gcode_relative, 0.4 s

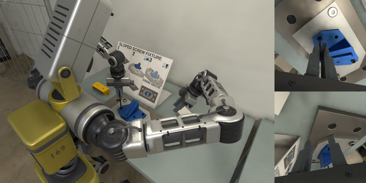R 456 -192 125, -25 43 -87, -87 -50 0, 30. L 324 69 145, 0 0 -100, 65 -76 0, 5. Base. Camera -119 -455 713, 58 52 -63, 66 -75 -1

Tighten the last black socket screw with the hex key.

T2 G91 G1 X-0.9 Y0.3 Z-11.5 A-0.7 B-0.3 C0.0 S0.0
